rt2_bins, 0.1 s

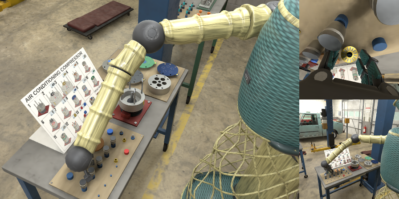R 806 155 29, 16 -50 -85, 96 29 1, 56. Camera 570 760 991, -2 -72 -69, -100 -3 7

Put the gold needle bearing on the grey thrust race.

0 128 128 128 128 128 128 218
